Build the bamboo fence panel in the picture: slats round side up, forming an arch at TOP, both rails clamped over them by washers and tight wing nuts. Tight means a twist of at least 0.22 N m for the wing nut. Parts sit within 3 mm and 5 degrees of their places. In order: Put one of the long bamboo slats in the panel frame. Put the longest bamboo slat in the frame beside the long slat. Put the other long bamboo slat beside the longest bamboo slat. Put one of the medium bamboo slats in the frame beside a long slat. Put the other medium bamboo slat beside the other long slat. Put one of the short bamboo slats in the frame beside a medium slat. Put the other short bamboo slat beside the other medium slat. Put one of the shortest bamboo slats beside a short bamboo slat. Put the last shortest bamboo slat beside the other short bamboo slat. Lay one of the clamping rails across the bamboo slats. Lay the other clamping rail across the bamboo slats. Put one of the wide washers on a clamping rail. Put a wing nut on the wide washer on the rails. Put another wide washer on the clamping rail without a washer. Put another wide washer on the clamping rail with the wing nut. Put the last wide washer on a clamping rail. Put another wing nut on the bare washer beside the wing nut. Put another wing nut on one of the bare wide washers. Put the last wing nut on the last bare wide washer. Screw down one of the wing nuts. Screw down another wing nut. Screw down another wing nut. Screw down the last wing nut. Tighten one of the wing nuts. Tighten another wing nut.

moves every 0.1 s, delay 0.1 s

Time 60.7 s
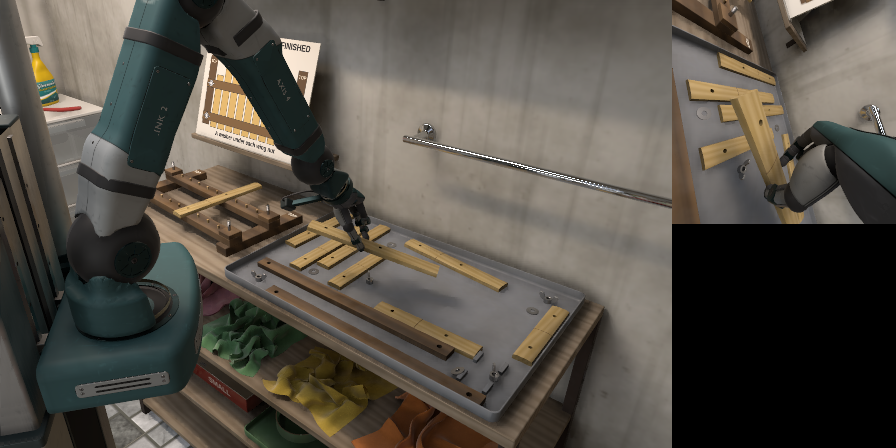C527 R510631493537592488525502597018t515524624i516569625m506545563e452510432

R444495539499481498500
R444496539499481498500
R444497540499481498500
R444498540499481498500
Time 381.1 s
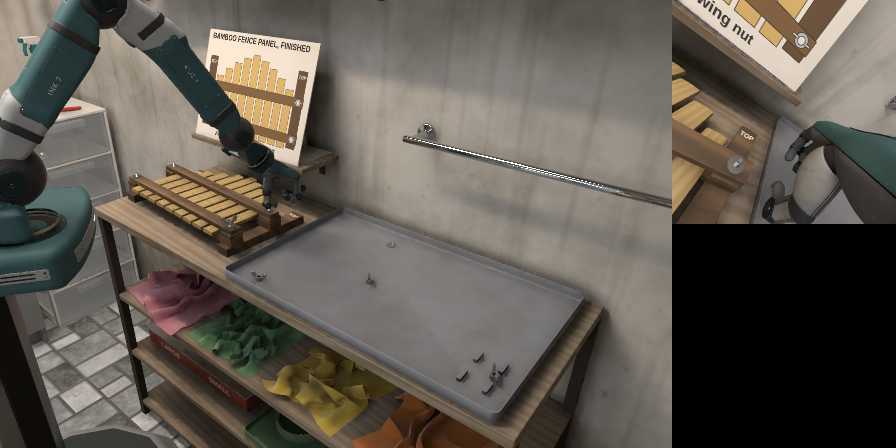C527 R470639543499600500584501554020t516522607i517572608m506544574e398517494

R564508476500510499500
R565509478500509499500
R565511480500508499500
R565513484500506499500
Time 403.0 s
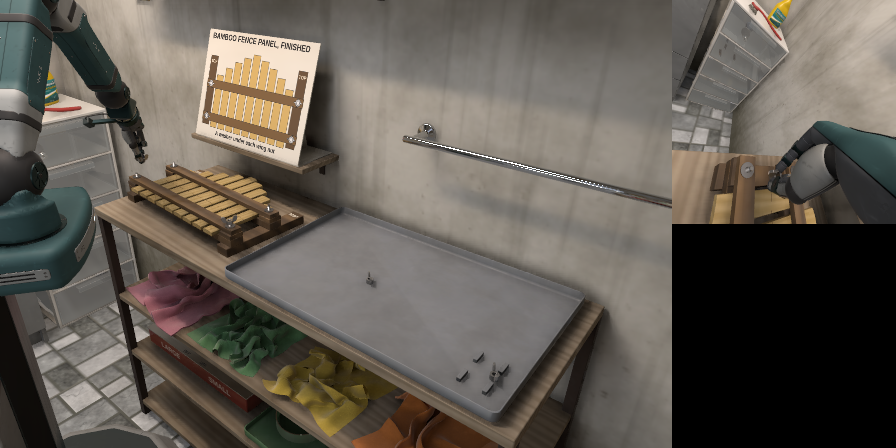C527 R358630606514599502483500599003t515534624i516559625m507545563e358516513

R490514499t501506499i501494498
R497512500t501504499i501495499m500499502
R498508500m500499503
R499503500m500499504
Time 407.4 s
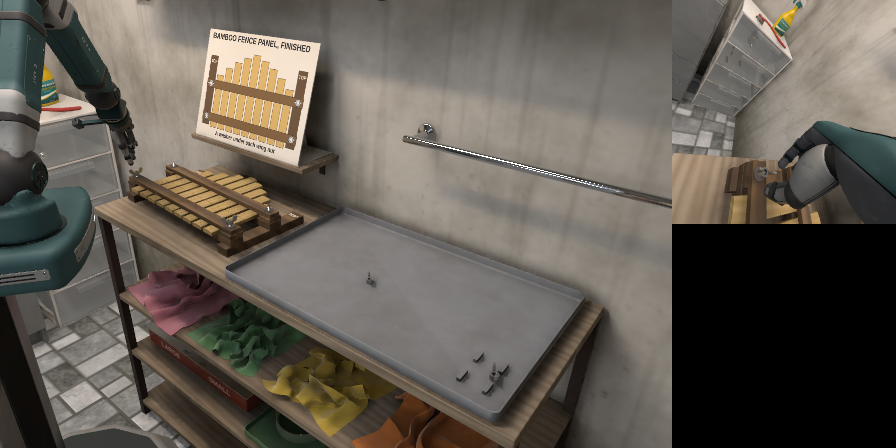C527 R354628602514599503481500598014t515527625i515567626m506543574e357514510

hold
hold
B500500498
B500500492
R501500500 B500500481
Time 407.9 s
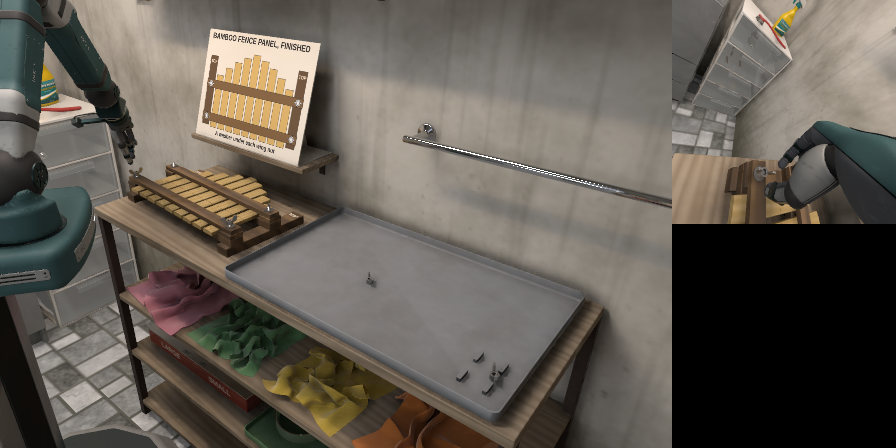C527 R354628601514599503481500598014t515527625i515567626m506543574e357513509

B500500470
B500500460
R501500499 B500500451
B500500442
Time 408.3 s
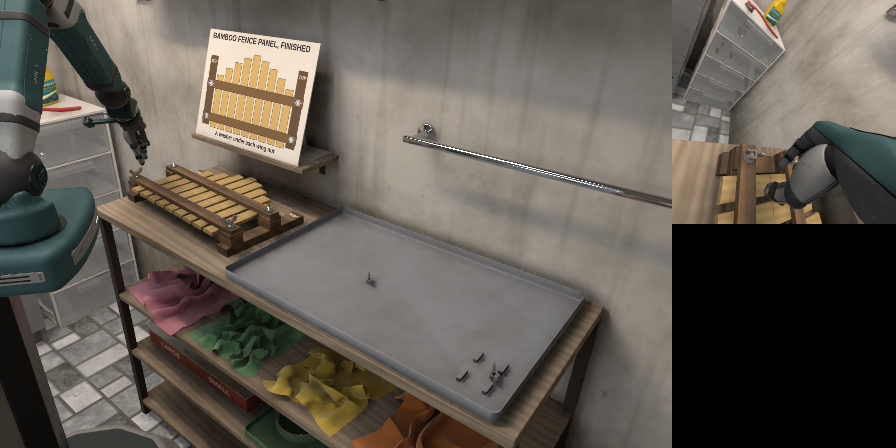C527 R365628600514599502489500599014t515527625i515567626m506543574e360513508

B500500435
B500500429
B500500424
R501499500 B500500419
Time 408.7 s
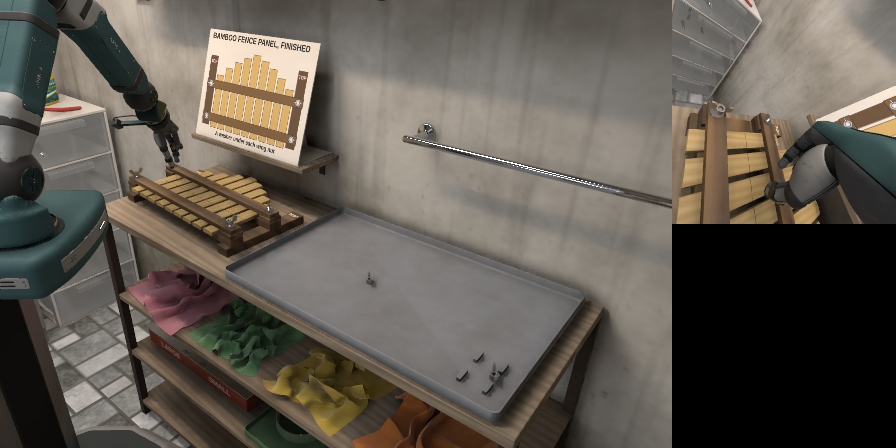C527 R390628594514599499507500600014t515527625i515567626m506543574e368513504

B500500416
B500500415
R500500499 B500500415
B500500416
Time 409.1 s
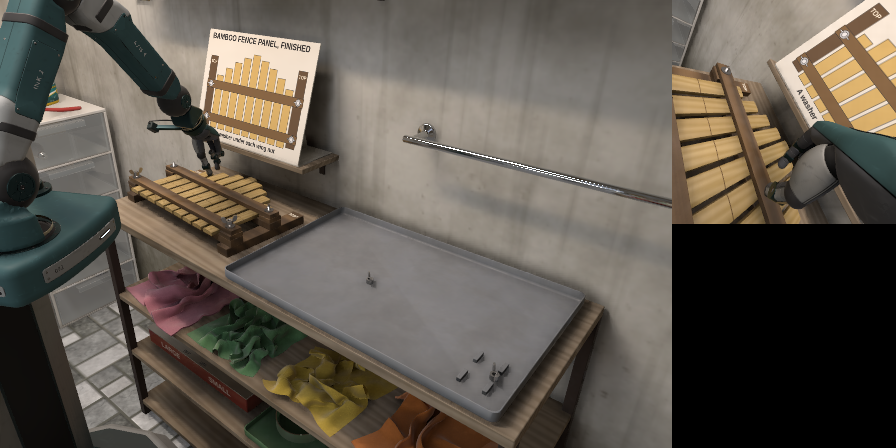C527 R420628579514599496530500595014t515527625i515567626m506543574e378513497

B500500418
B500500423
R500500500 B500500427
B500500433
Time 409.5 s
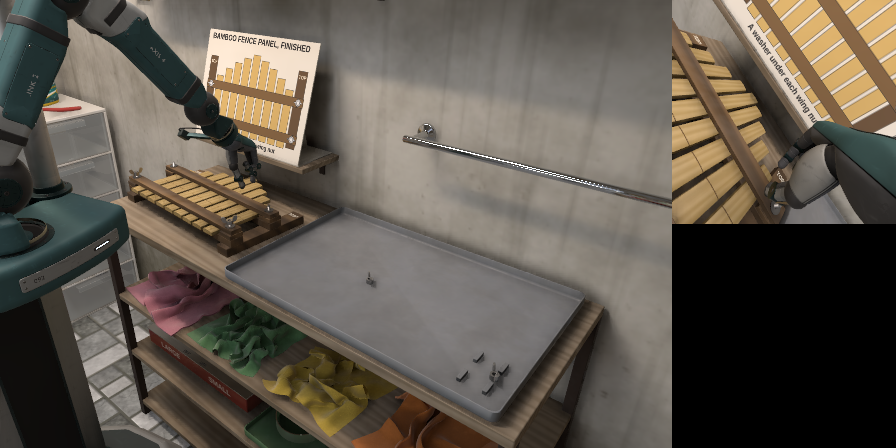C527 R445628557512599493552500586014t515527625i515567626m506543574e385513488

B500500440
B500500449
B500500457
R499500500 B500500467
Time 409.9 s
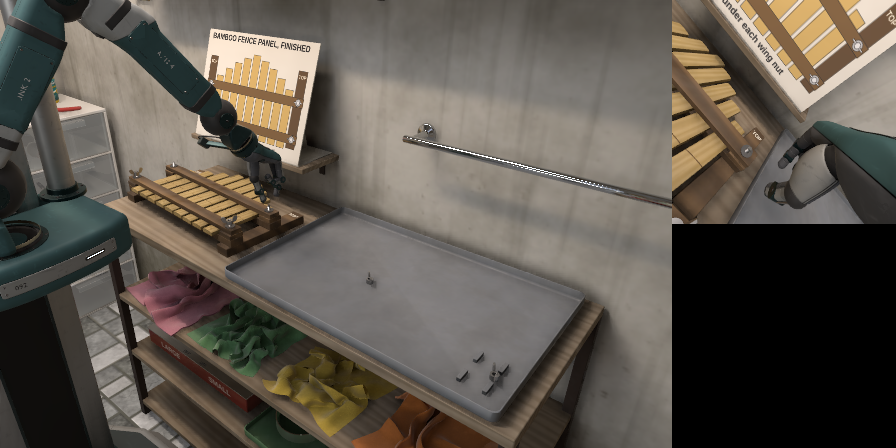C527 R459628540511599491565500576014t515527625i515567626m506543574e389513480

B500500477
R500500501 B500500488
R500500501 B504500496
B514500500
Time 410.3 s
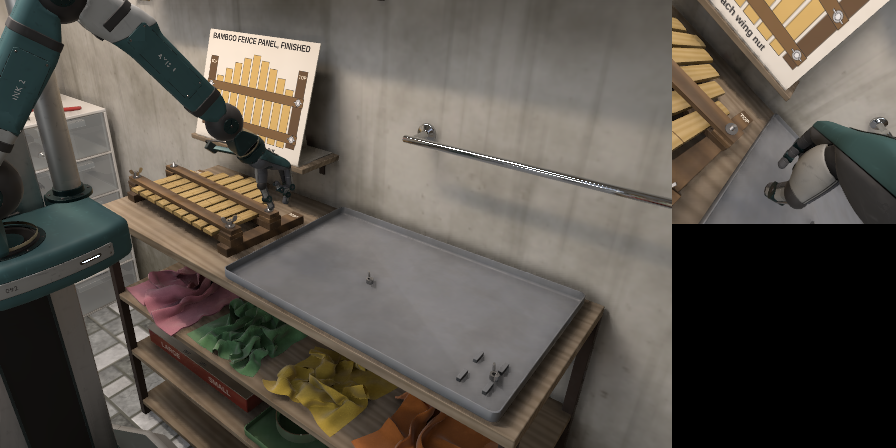C527 R465628529510599490571500570014t515527625i515567626m506543574e390513476

B528500501
B542500500
R501500499 B553500500
B560500500
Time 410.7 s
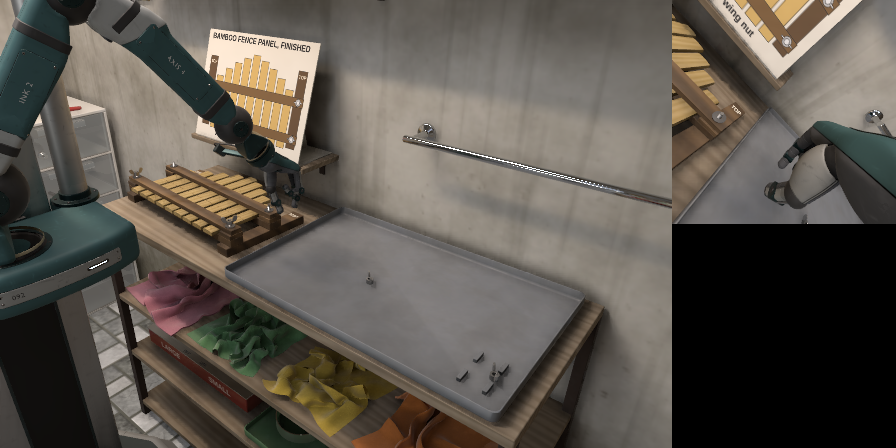C527 R471628525510599490571500570014t515527625i515567626m506543574e398513470

B562500500
B561500500
B556500500
B547500500
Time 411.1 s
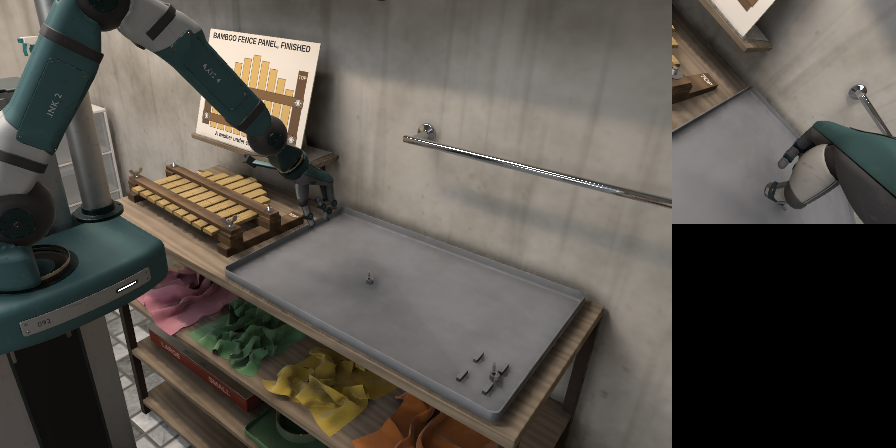C527 R489628508510599490571500570014t515527625i515567626m506543574e416513453

B534500500
B519500500
hold
hold
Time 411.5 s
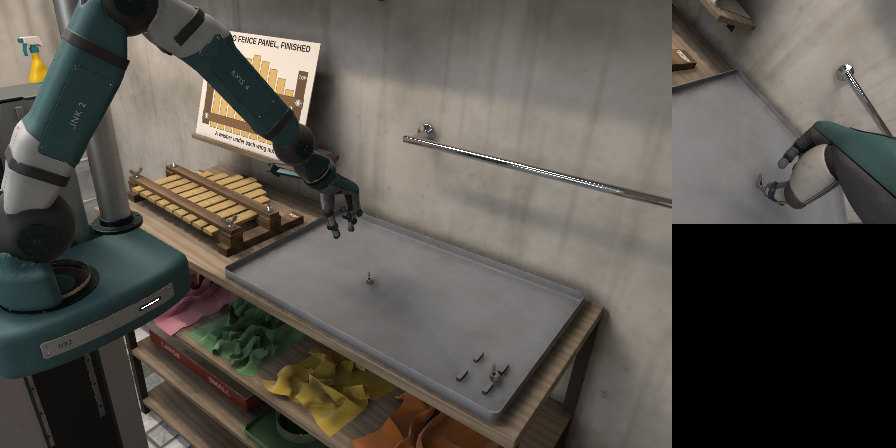C527 R503628496510599490571500570014t515527625i515567626m506543574e428513443

hold
hold
hold
hold
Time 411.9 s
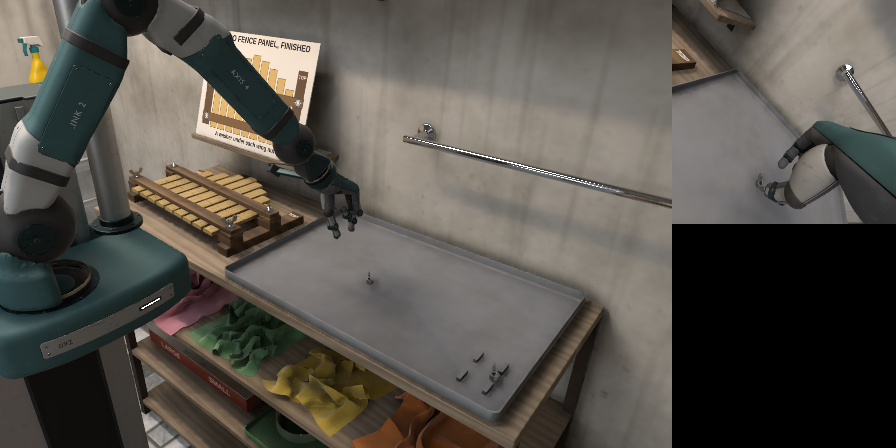C527 R503628496510599490571500570014t515527625i515567626m506543574e428513443

R507503495502506502500
R515508490505512504500
R523522489507516505500
R528535493507516505500
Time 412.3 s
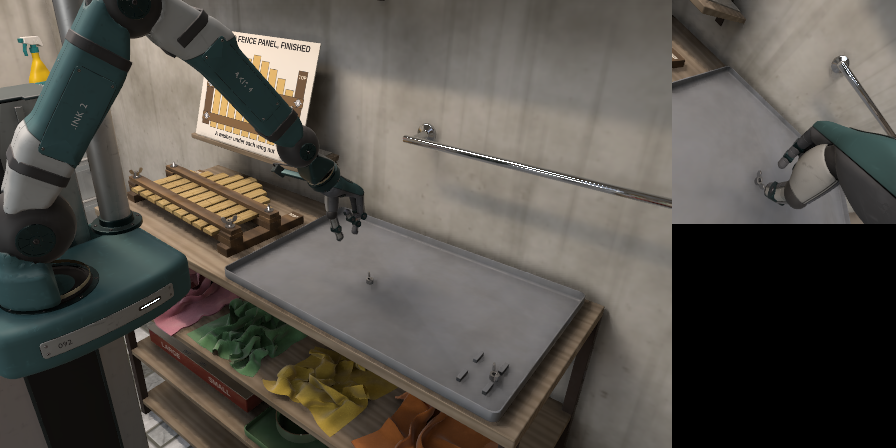C527 R506629495506600493577500564014t515527625i515567626m506543574e430514443

R525540499505511504500
R519538504503506502500
R512530506
R508521505
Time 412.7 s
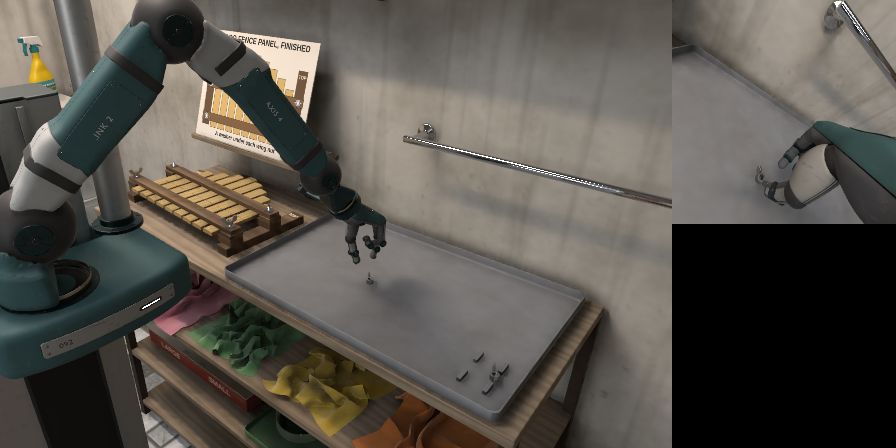C527 R515644494499600499586501551014t515527625i515567626m506543574e442525448

R504511503
hold
hold
hold
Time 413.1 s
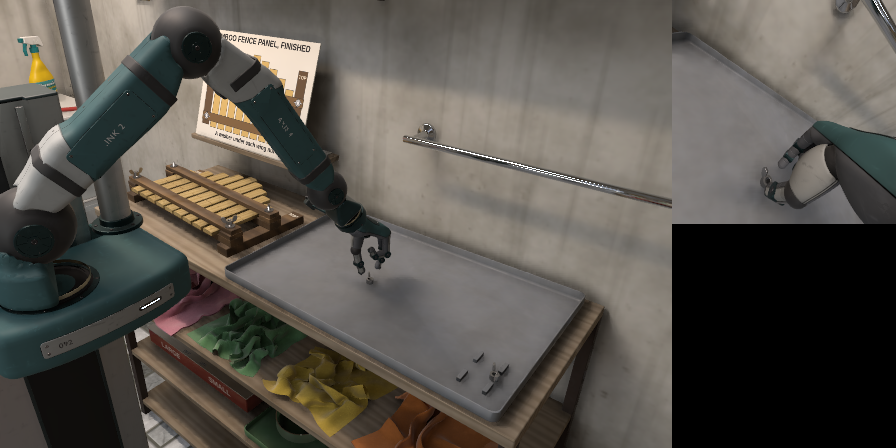C527 R517650496500600500586500550014t515527625i515567626m506543574e446529450

R500506499
R500513499
R500516500
R500514500
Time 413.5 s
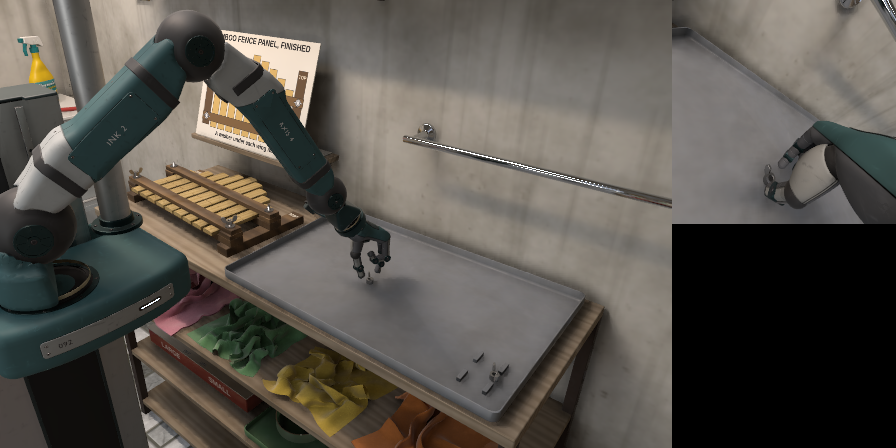C527 R517652496500600500586500550014t515527625i515567626m506543574e447530451

R500509500
R500506500
R500503500
R499502500
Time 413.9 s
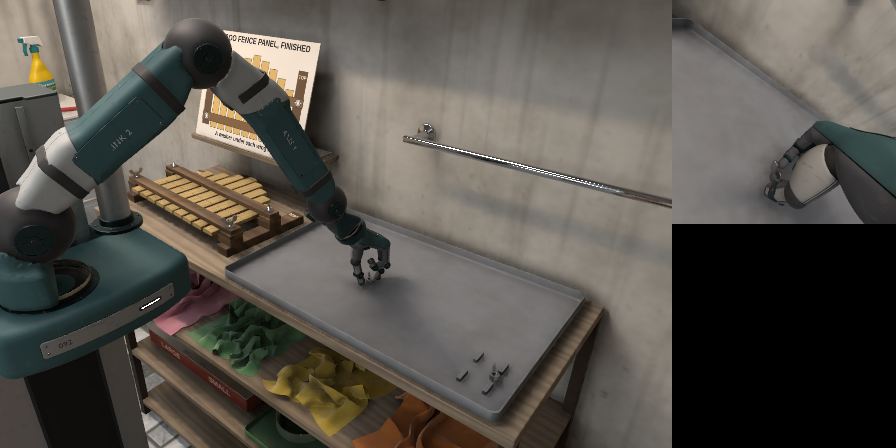C527 R517657496500600500586500550014t515527625i515567626m506543574e449533452

Rt500507500i501494500
hold
Ri501493499
R500501499500500500500t500506499i501493499
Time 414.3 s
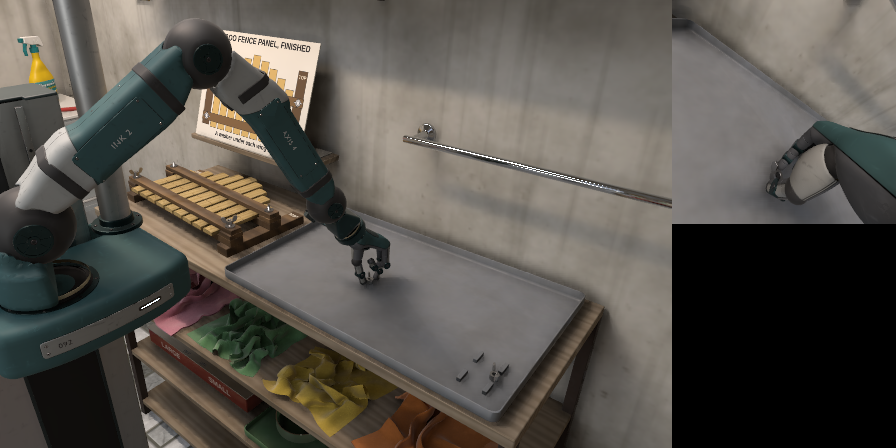C527 R517657496500600500586500550008t515531625i515564626m506543574e449533452

Rt499506500i500494500
R500501500t500503499i500498500
Rt500507498i500495498m500500498
Rt501509497i501493497m500500497
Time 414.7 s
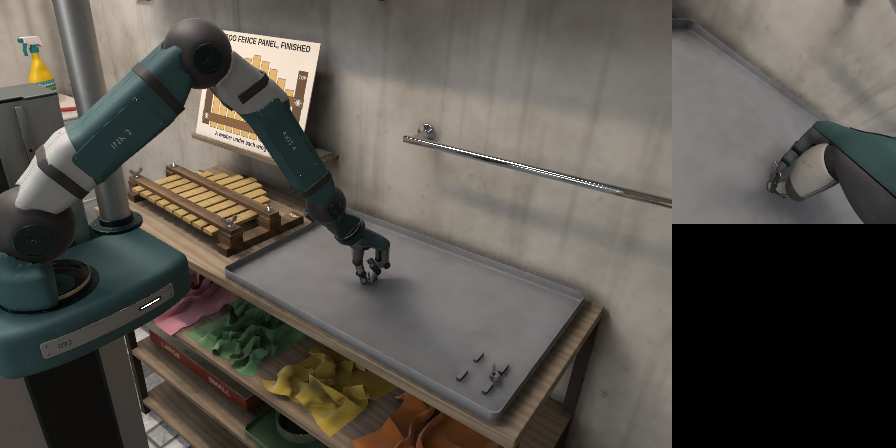C527 R517657496500600500586500550003t515533625i516560626m506543574e449533452

hold
R500499500t501510497i502491497m500500497
R500496500m500500497
R500492500
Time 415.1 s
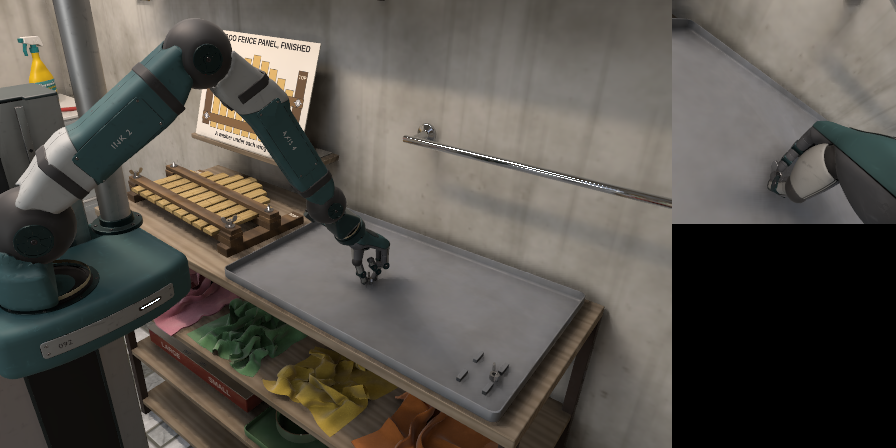C527 R517657496500600500586500550002t515534625i516559625m506544571e449533452

R500488499m500500497
R501483498501501500500
R506469493501504500500m500500497
R513456486502507501500
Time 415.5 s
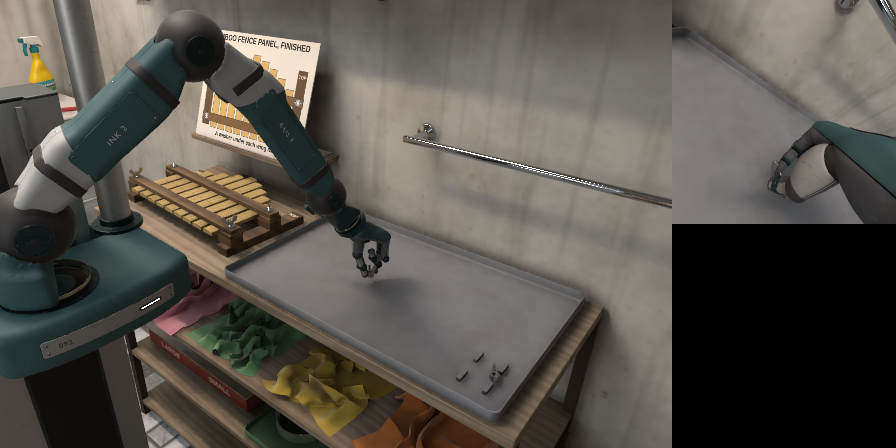C527 R517651495500600501587499549002t515535625i516560625m506544568e447530451

R523456474504512502500m500500497
R531467466505516502500
R533480463505516502500
R529488466505515502500m500501498
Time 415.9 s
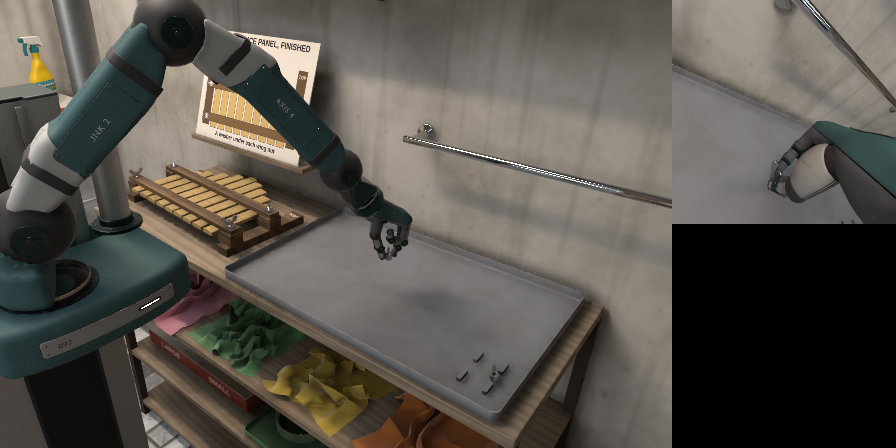C527 R527635485499600507594499533002t515535625i516560625m506544565e443523443

R523494473504512501500
R517497480503508501500
R510499488501504500500
hold
